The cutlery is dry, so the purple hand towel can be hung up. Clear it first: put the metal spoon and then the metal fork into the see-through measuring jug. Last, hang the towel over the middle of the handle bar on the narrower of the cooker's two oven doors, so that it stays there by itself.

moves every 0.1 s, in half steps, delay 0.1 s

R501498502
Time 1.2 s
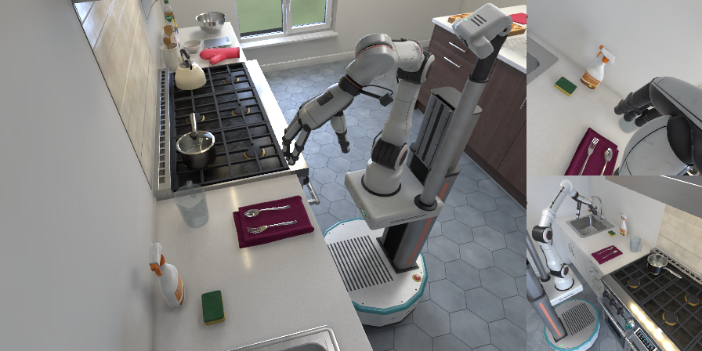C543 R531649431500600499402500479136t521485675i530648677m506649678r482650673l460647646e621628515

Ri499500500m500498500
Ri497500500m500473498r500485502l500497502
Ri494500500m501437479r501441491l502469509
Ri493500499m502422446r502416458l509424494
Rm503444439r503429424l511413454
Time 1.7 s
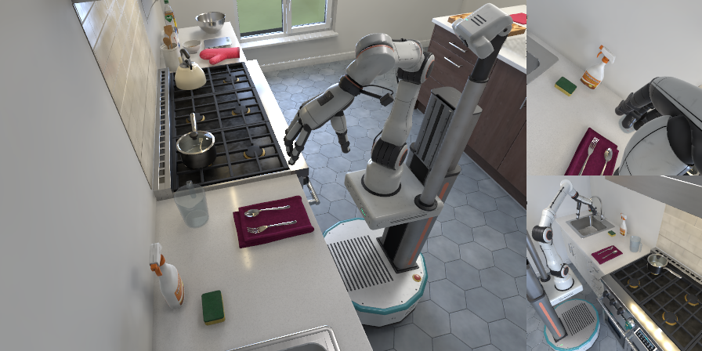C543 R531648431500600499402500479127t521485675i527648677m506618674r482627674l461638650e621628515

Rm502477456r501467433l506445432
R499500503m501495483r501494465l502484452
Rm500498491r501500492l499503479
Ri499501500m500500493r501500498l501501494
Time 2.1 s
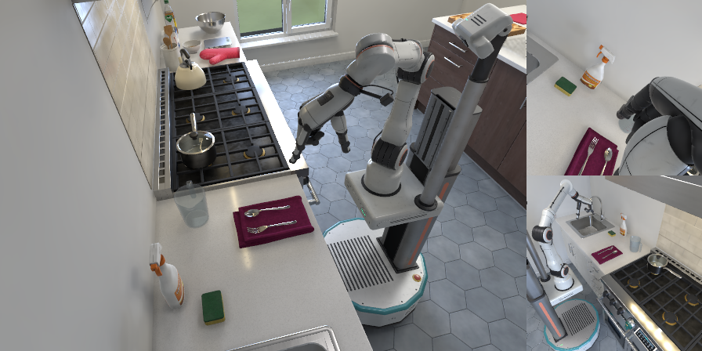C543 R531648431500600499402500479097t521484675i522643678m509562612r485557596l469554592e621628515

R495508504499504498500t500506501i499496500m500500495l501501495
R490520507497512499500t500511501i500490500
R482536510497522497500t500513501i500488500
R475548513496532495500t500513500i500489500
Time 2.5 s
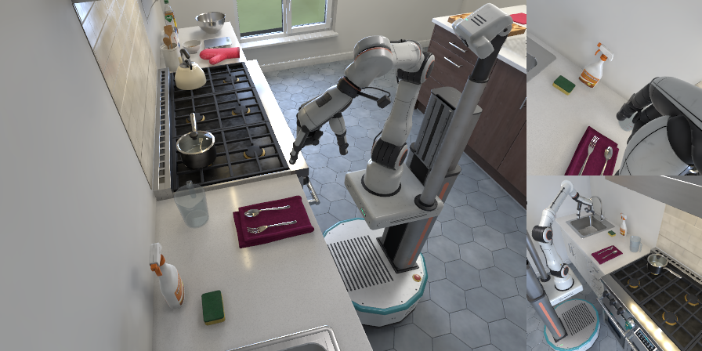C543 R530651431501600499401501483088t522490676i521638678m509562606r486557594l470555585e621628515

R471558513495536493500t500512500i500488500
R469562513495536493500t500513500i500488500
R470560517496536495500t500513500i500489500
R471558519497538497500t500512500i500488495
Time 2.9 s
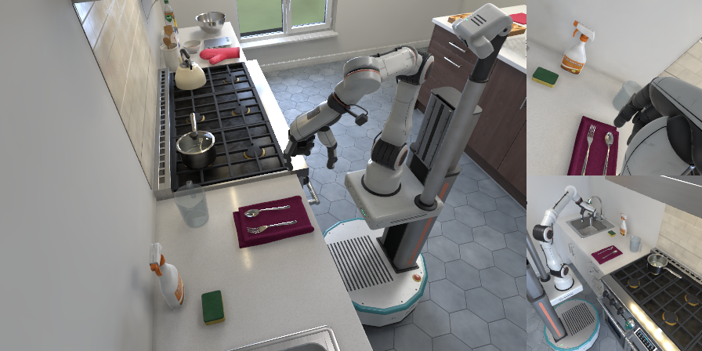C543 R524663433505600494400505508064t522506677i521622678m509562606r486557594l470555585e620628513

R472560521496538500500t500510499i500488489
R473560523497536499500t500509494i501488482
R474560526498536501500t500510486i502489483
R475560528498538501500t500509484i502490490
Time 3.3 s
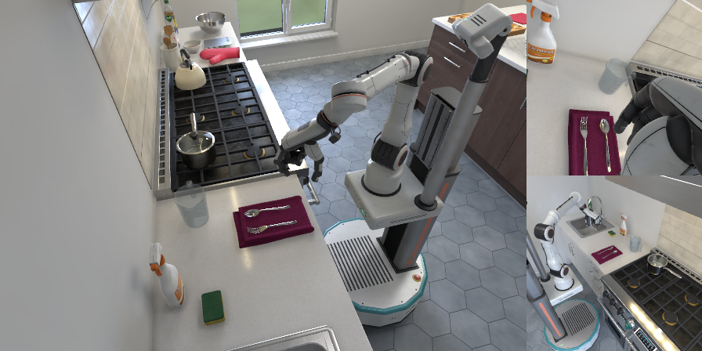C543 R518676437504599489407508536041t522521675i522605667m509562606r486557594l470555585e617628510

R476562530497538503500t500503491i502490496
R477560534497536503500t501505491i501494500
R480560535500536504500t502510494i500496500
R481560537500538504500t502511495i500498500
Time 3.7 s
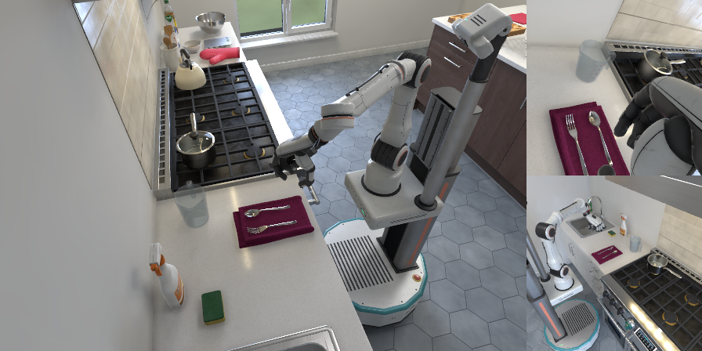C543 R512689443499599485421508560027t522529660i524593656m509562605r486557594l470555585e615628508

R482560538501538506500t501509498
R483558542501536508500t500501499i501493497m500500498r500501498l500500498
R487558545501536508500t500499500i500499500m500501500r500501500l501500500
R489558546499538509500t500500499i500497499r500500499
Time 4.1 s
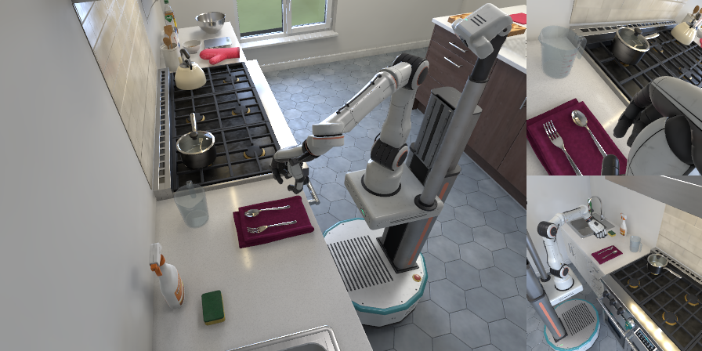C543 R507703451491599486440506580014t524541655i525591656m509561605r486557594l470556585e612628505

R490560548500536511500t501509497i501493497m500500498r500500497l501500498
R491564550503536512500t501502500i500501500m500500501r500500501l500500501
R493576544502532510500t500500501r500500501l500500501
R496594537503526507500t500497502
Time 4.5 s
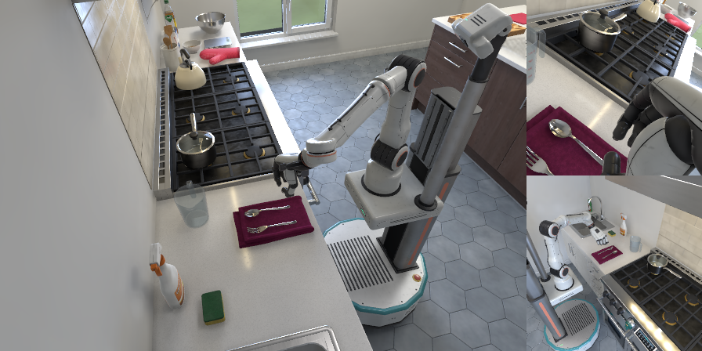C543 R504716461480597490464503593008t525545653i525586654m509562603r486557592l470556583e609628503

R498602525502516506500
R498600512502508504500
R502584506
R503562503
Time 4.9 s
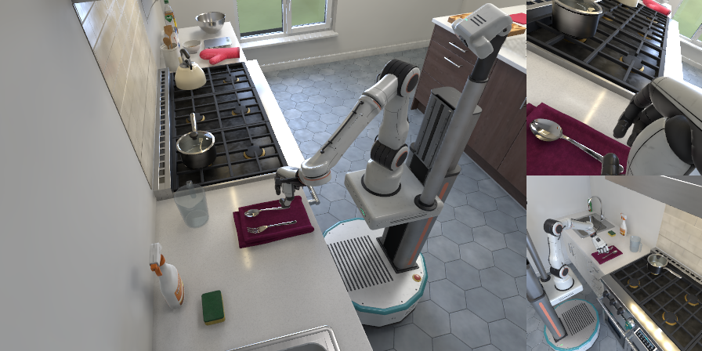C543 R502737466475597494477500597013t524542655i525591656m509562605r486557594l470555585e602630497

R503532501
hold
hold
R501498502
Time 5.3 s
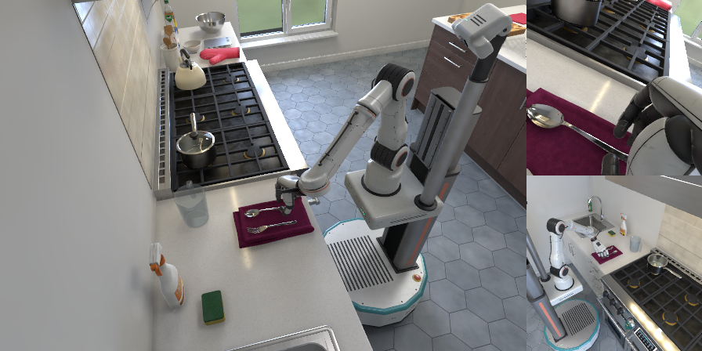C543 R503746467474597494477500597013t524542655i525591656m509562605r486557594l470555585e598631494

hold
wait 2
R502498504
hold
hold
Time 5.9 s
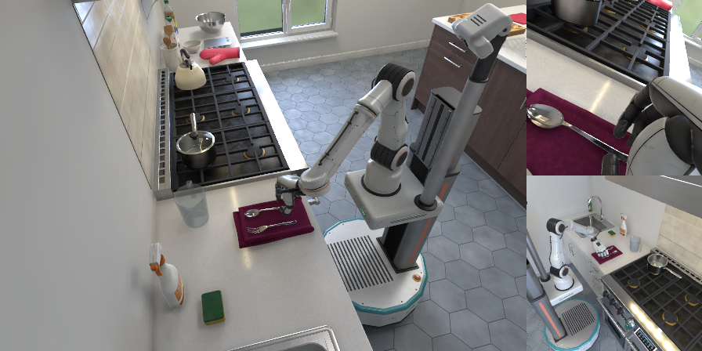C543 R503746467475597494477500597013t524542655i525591656m509562605r486557594l470555585e598631494

hold
R499502503
R497506503
R498508505500498500500
R498508505
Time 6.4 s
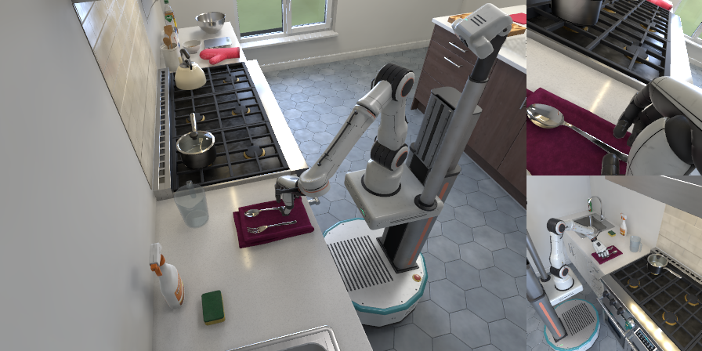C543 R502747467475597494477500597013t524542655i525591656m509562605r486557594l470555585e598631494

R498508505
R497508503
R498510505
R498510505
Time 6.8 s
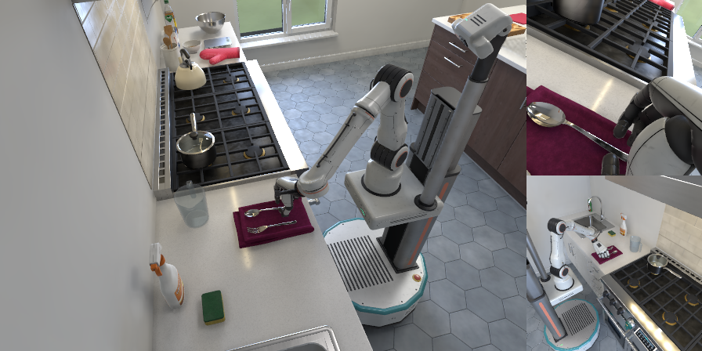C543 R501749468475597494476500597013t524542655i525591656m509562605r486557594l470555585e597631493

R500510504
R501510502500498500500
R501510502
R501510502
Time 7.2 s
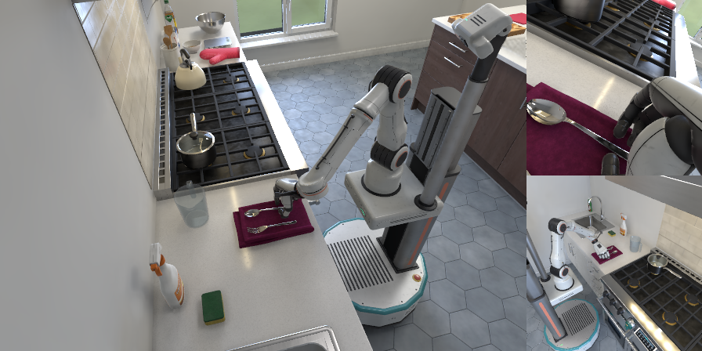C543 R501752468475597494476500597013t524542655i525591656m509562605r486557594l470555585e596631493

R501510502
R501510502
R501510502
R501496502
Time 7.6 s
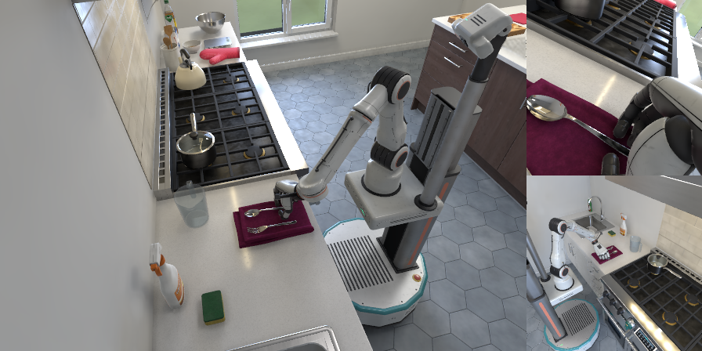C543 R501754468475597494476500597013t525542654i525591656m509562605r486557594l470555585e595632492

Ri499501501
hold
hold
hold
hold
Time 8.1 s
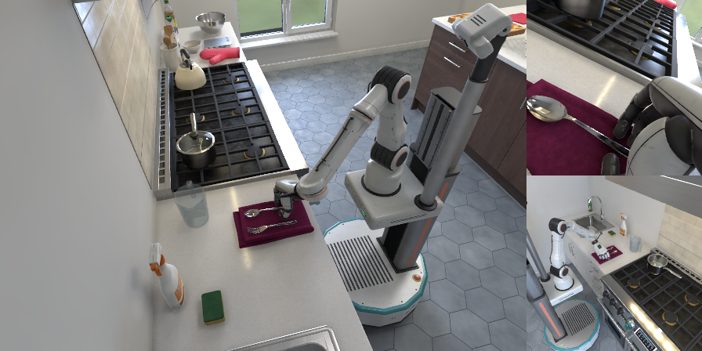C543 R501754468475597494476500597013t525542654i524591656m509562605r486557594l470555585e595632492

R503496501t500504500i501496500
R503494501498502501500t500505500i501495500
R503494501
Rt500503500i500495500
Ri500495500
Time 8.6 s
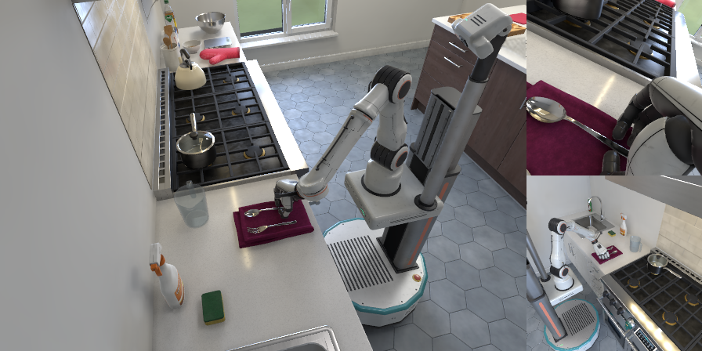C543 R501753468475596494477500597007t525546655i525587657m509562605r486557594l470555585e595632492

Ri500495500
Rt500503500i501495500
Rt500504500i501495500
Ri501495500
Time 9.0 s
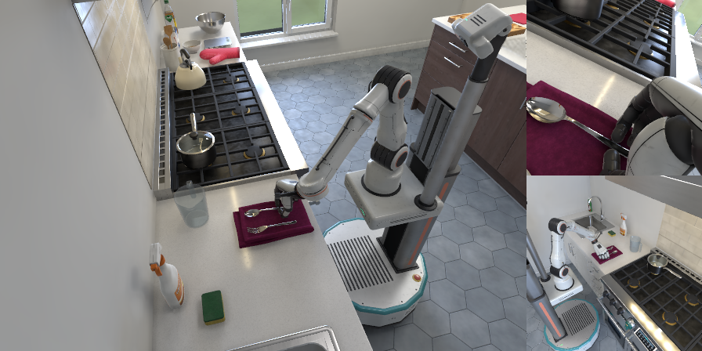C543 R501753468475596494477500597003t525548655i526582657m509562605r486557594l470555585e595632492

Rt499504500i500495500
Rt499504500i500494500
Rt500501499i500497498
Rt501504498i501495497m500500497r500500497l500500498
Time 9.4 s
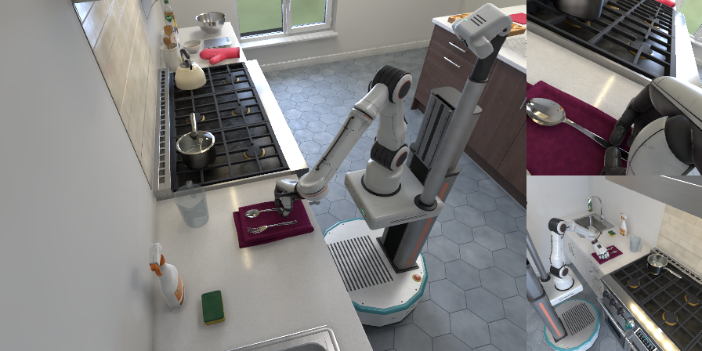C543 R501753468475596494477500597000t524552655i526578658m509562605r486557594l470555585e595632492

Rt501505498i501495497m500500496r500500496l501500496
Ri501495498m500500495r500500496
Ri501495498m500500495r500500496l501501496
Rt501506497m500500496r500501496l500501497
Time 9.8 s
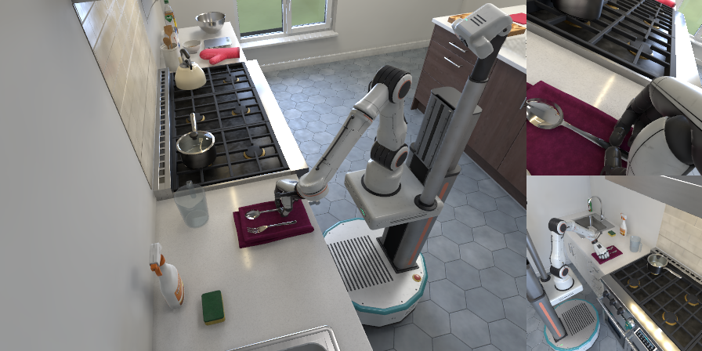C543 R501753468475596494477500597000t524552655i527575656m509562601r486557590l470556582e595632492

Rt501507497i501495498m500500496r500501496l500501497
R501498502t501508496i501494498m500500496r500501496l500501497
R501486502
R501472502t501510495i501493497m500501496r499501497l500501497
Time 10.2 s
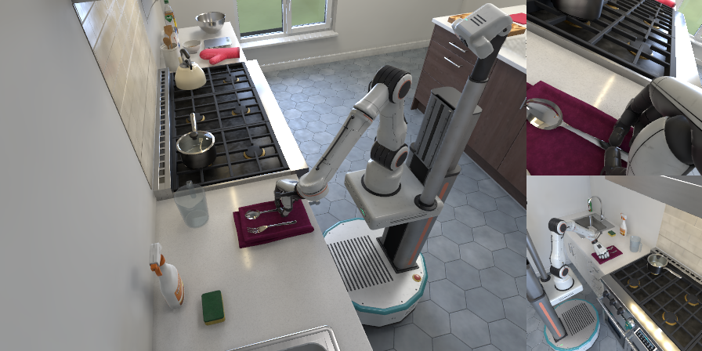C543 R501752468475596494477500597000t524552656i527574656m509562596r486558586l470557578e596632492

R501456502
R501450502m500501496r500501497l500501497
R501456502
R499468503t502511494m500501498r500502498l500501498
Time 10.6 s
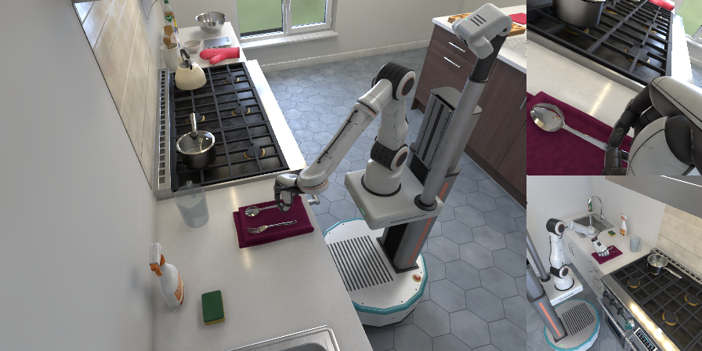C543 R501744468475597493476500597000t523552656i528573655m509563592r486558582l469558575e599630495

R499482503
hold
R501498502500500500500m500500499r499501499
hold
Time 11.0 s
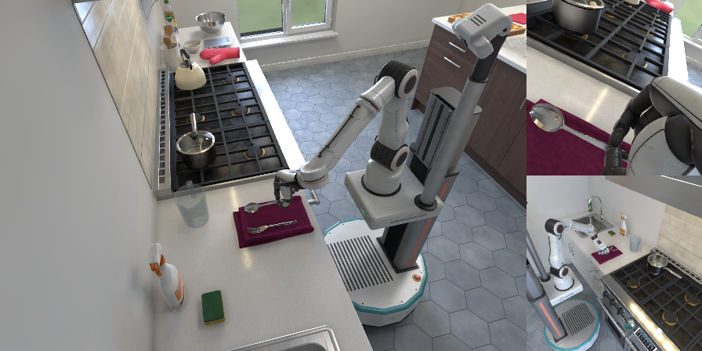C543 R501740468475597493476500597000t523552656i528573655m509564590r486560580l469559573e601630497

R499498503500498500500
R488486503506494498500
R474470505511488495500
R457456506517482493500
R445448508521478493500
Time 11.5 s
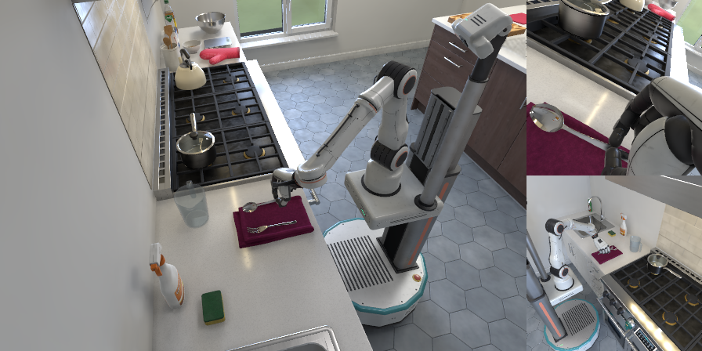C543 R498737468477597496472497596000t523552656i528573655m509564589r485561580l468559573e600630496

R440440508523476492500
R440440508525474492500
R439440509525474492500
R439442509525474492500
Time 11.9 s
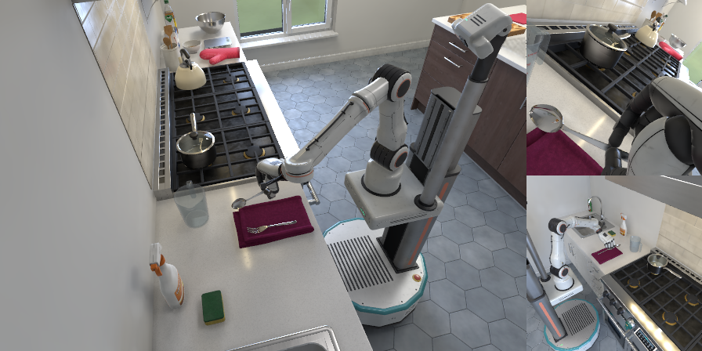C543 R486725471484598509454484587000t523552656i528573655m509564589r485561580l468559573e595632494

R441440510524474494500
R441442510524474494500
R440442508523474492500
R440442508525474492500
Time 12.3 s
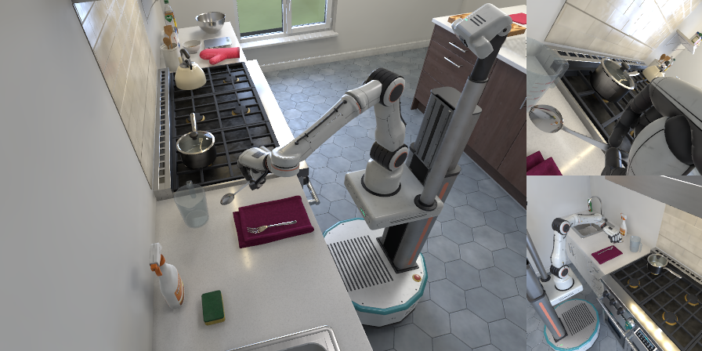C543 R473712473488596524437474573000t523552656i528573655m509564589r485561580l468559573e589634491

R441444510524472494500
R443448509524472494500
R443452509524474494500
R443458509524474494500
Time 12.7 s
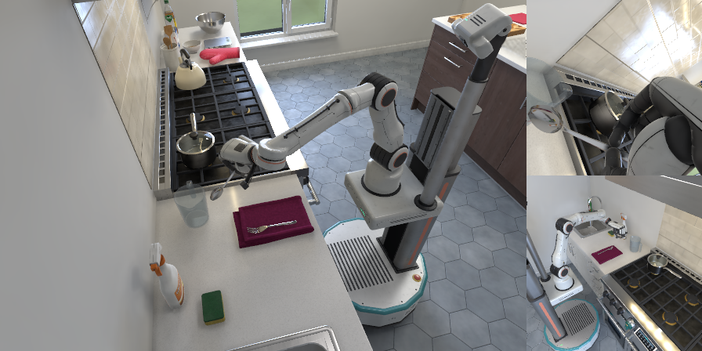C543 R460700475489591539422468553000t523552656i528572655m509564589r485561580l468559573e583636489

R442464507523472492500
R443468509523472492500
R444474511524472494500
R443480509524472494500
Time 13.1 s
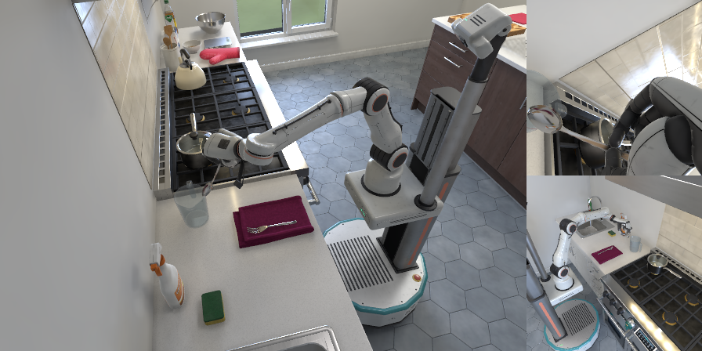C543 R447692478487584553411466530000t523552656i528572654m509564589r485561580l468559573e577639487

R445486508523472492500
R443490509523472492500
R443494509521474493500
R447502503520476491500
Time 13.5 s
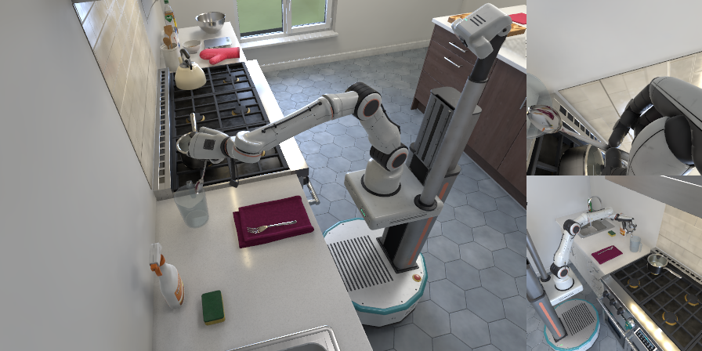C543 R434688480481574564405470506000t523552656i528572654m509564589r485561580l468559573e571643486

R452524495520480487500
R458548483519488483500
R466566476516494482500
R476572474514498483500
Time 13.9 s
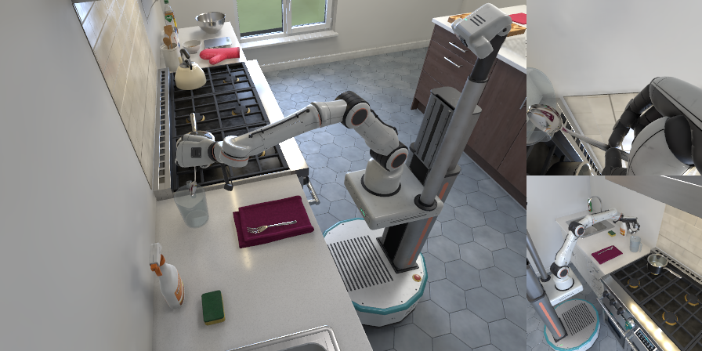C543 R423693479480566573402482489000t523552656i528572654m509564589r485561580l468559573e562650483

R483570477512500486500
R485566480509500490500
R489562485505498491500
R493560488504498494500
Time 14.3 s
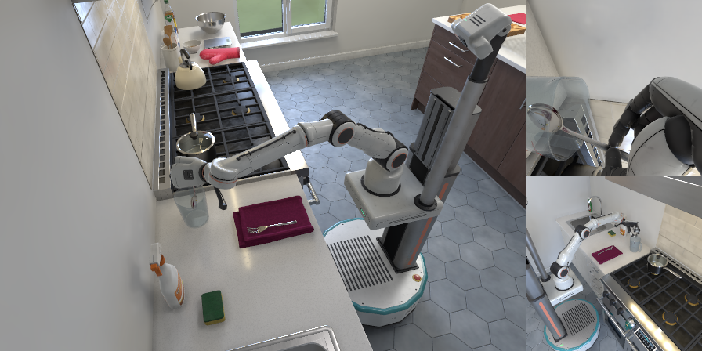C543 R418708474487560579401494488000t523552656i528572654m509564589r485561580l468559573e552663477

R493550490505500496500
R494540492503500497500
R498522496
hold
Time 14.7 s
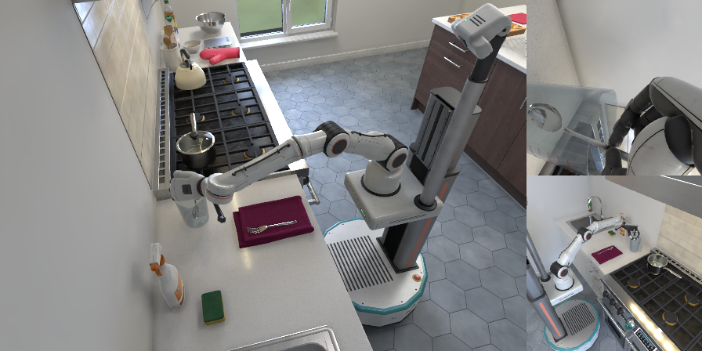C543 R416719472490558581401499488000t523552656i528572654m509564589r485561580l468559573e547671474

hold
Rt503512493i500496499r500501499
hold
hold
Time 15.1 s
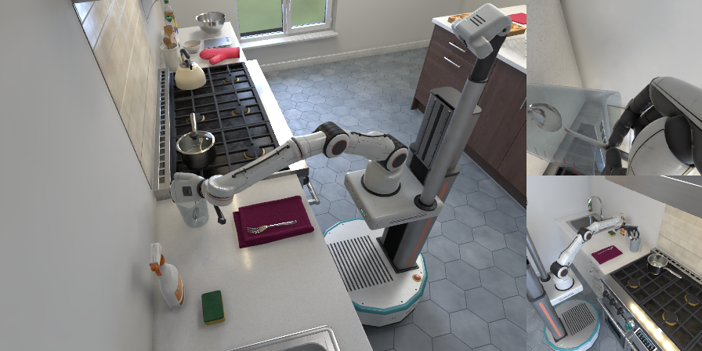C543 R416720471490558580401499488000t523552656i528572654m509564589r485561580l468559573e547671474

R503496503499500498500
hold
R502496504500500500500
hold
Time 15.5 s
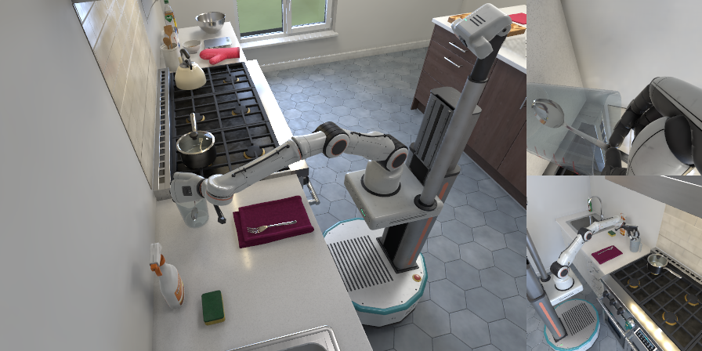C543 R416720471490559580401500487000t523552656i527572654m509564589r485561580l468559572e547671474

hold
R503498501
Rt501506497i500498500
Rt501500500i500499500
Rt500499500i500501500
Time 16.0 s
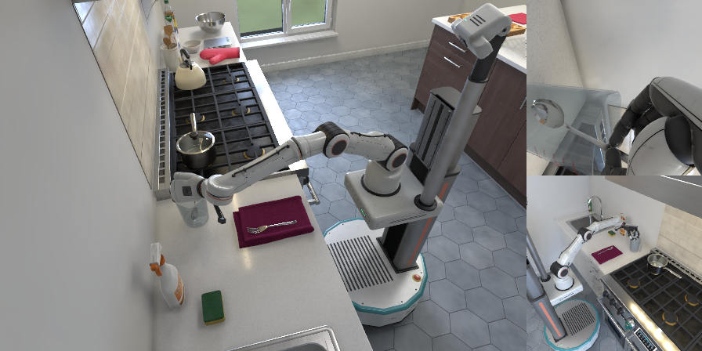C543 R416720471490558580401500487000t523551657i527572654m509564589r485561580l468559572e547671474

Rt500498500i500502500
Rt500497500i500503500
Rt500497500i500503500
Rt500494499i498511501m500498507r500497504l501497504
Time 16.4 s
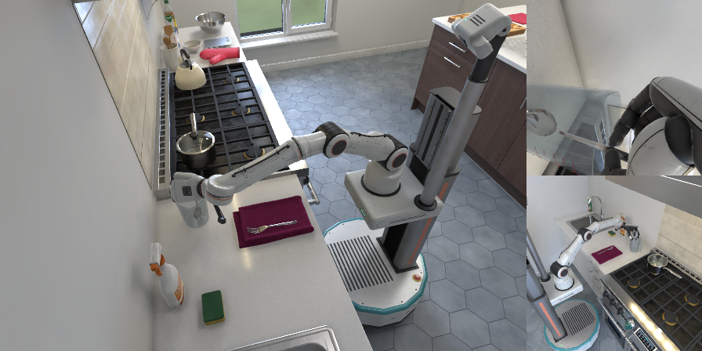C543 R416720471490558580401500487000t524549657i527574654m509564589r485561580l468559572e547671474

Rt501496498i498512501m500499508r501496506l501498504
Rt501498498i498510501m500499508r500499507l501498508
Ri499504501r500499504l501499506
Rt500501500m500500503r500500503l501499503
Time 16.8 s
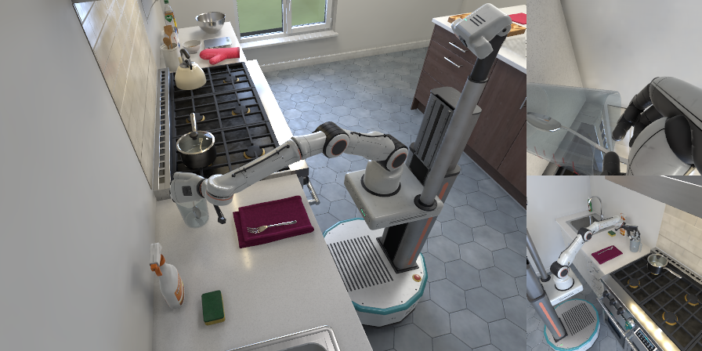C543 R416720471490559580401500487008t524545655i525587656m509562597r486558586l469556579e547671474

Ri500501501m500500503r500500503l500500502
Rm500500503r500500503l500500503
Rm500500503r500500503
Rm500500503r500500503l501500502
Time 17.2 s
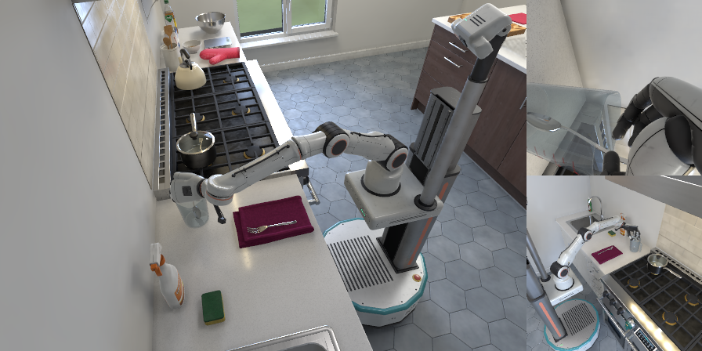C543 R416720471490559580401500487008t524546655i525588657m509562601r486558590l469556583e547671474

Rm500500503r500500503l501500501
Rm500500503
R503486497t500496500i499504500r500499502
R504466485r500499501
R513442470498504501500
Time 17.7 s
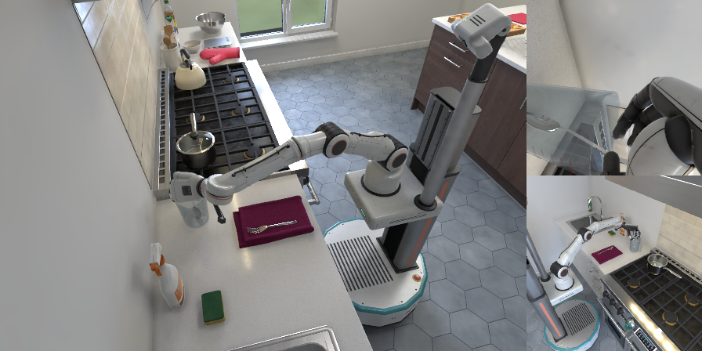C543 R416718471490558580401500487011t524544655i525590657m509562605r486557594l470556584e547671474

R528428458495508504500
R547438458489514509500
R568466471483520512500
R580492483480526513500
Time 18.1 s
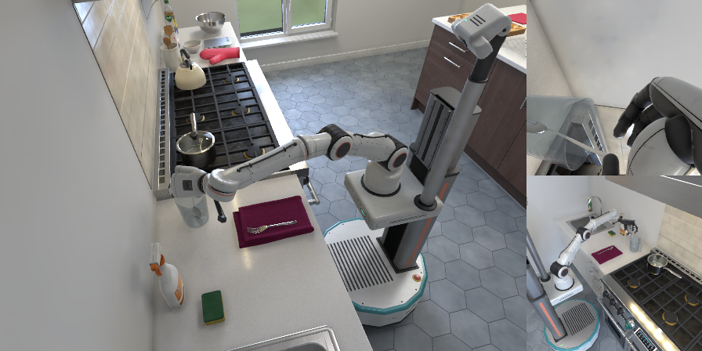C543 R424706462493563577400495495014t524542655i524592657m509562605r486557594l470556584e550670470

R582506489478528516500
R583512490478528516500
R584512492478528514500
R584512492478528514500
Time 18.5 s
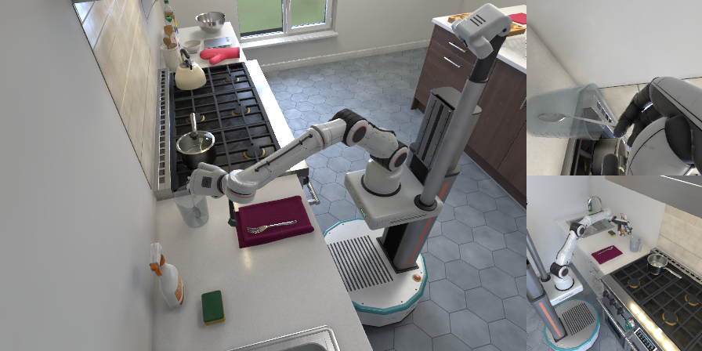C543 R442708458498575566403483516014t524542655i524592657m509562605r486557594l470556584e560657472

R582512493477530512500
R584512492477530512500
R586512491478528514500
R586514491480528513500
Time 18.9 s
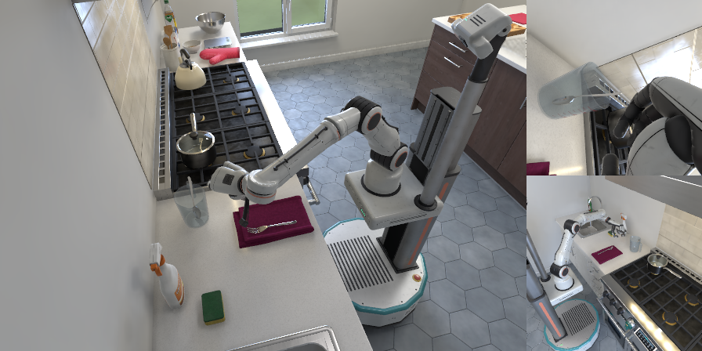C543 R459711455501585552411477538014t524542655i524592657m509562605r486557594l470556584e571648475

R584514492477530512500
R584514492477530512500
R586514493477528512500
R586514493480528513500
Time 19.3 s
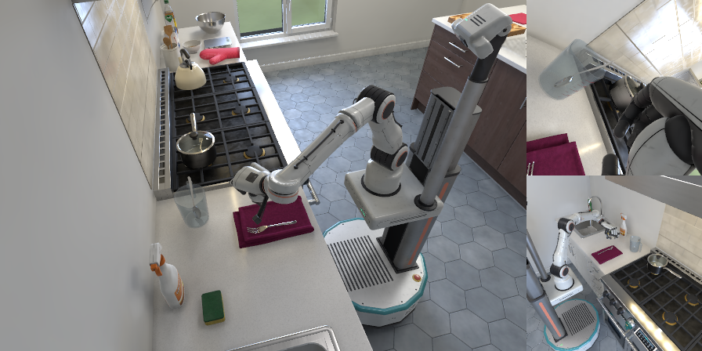C543 R477715452499593537423476560014t524542655i524592657m509562605r486557594l470556584e581641478

R584514492480528513500
R582518493477528512500
R578522495477528512500
R570530496478528514500
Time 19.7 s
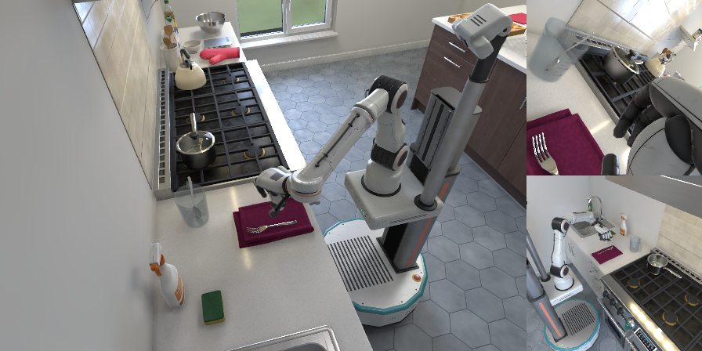C543 R494719449494598521440480577014t524542655i524592657m509562605r486557594l470556584e591635483

R559538496478528514500
R548548499477528512500
R538558501477528512500
R528566503478526514500
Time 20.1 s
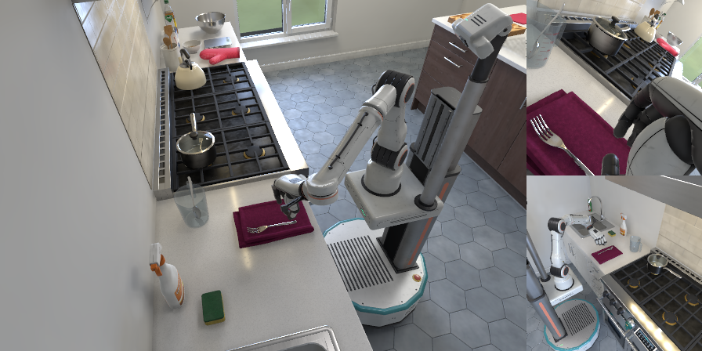C543 R506728447485599507459488590014t524542655i524592657m509562605r486557594l470556584e596633487

R517570504480524513500
R509562505481522511500
R504548505485516506500
R504528505491510504500
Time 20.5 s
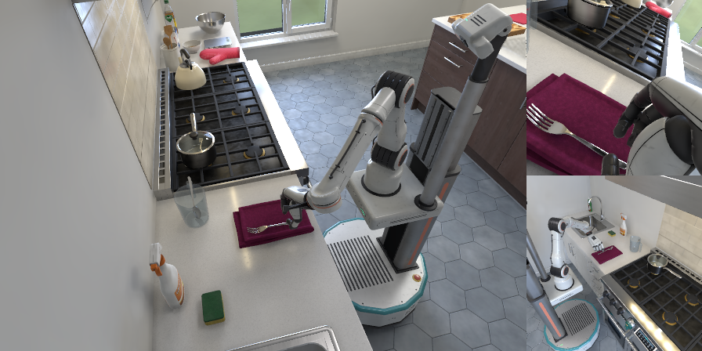C543 R508742447476597496476498597014t524542655i524592657m509562605r486557594l470556584e596633486

hold
hold
hold
hold
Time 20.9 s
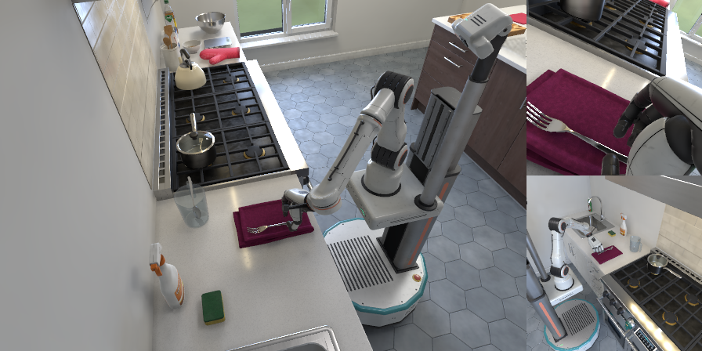C543 R508745447475597494479500598014t524542655i524592657m509562605r486557594l470556584e596633486

R494516507
R488532512
R490536511
R496526506
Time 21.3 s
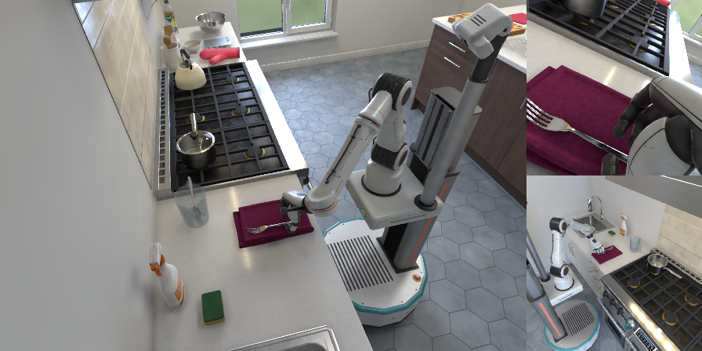C543 R506749448475597494479500598014t524542655i524592657m509562605r486557594l470556584e594634485

R502514504
hold
R501498502
hold
hold
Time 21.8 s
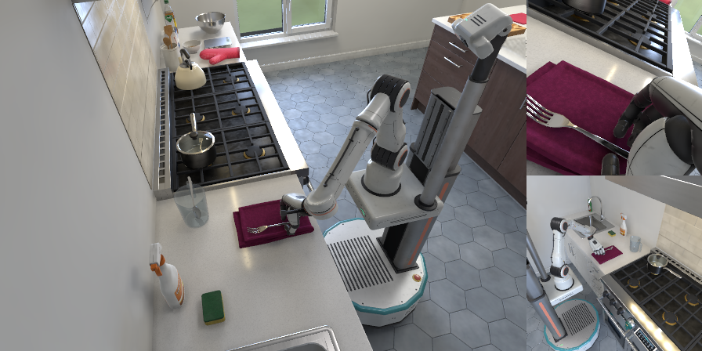C543 R506752448475597494479500598014t524542655i524592657m509562605r486557594l470556584e592635483

hold
Rt500508500i501495500
hold
Ri501495500
Ri500495500
Ri500495500
